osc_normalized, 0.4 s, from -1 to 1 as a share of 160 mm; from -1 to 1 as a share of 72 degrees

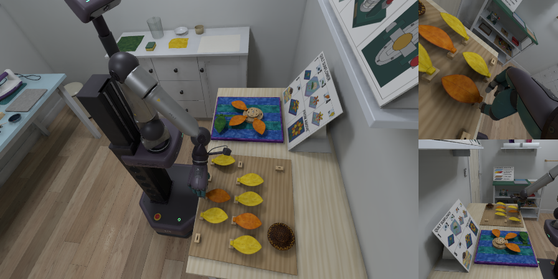R 345 -244 62, 0 -5 -100, -3 -100 5, 12, tips 15 27 124, 15 66 126, 7 43 74, -10 40 66, -21 39 59. Base. Camera 514 -606 883, -18 60 -78, 98 16 -11

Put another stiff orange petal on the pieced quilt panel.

[0.009, -0.003, -0.104, 0.000, 0.000, 0.000, 0.75, 0.000, 0.000, 0.000, 0.000, 0.000, 0.000, 0.000, 0.000, 0.000, 0.000, 0.000, 0.000, 0.000, 0.000, 0.000, 0.000, 0.000, 0.000]
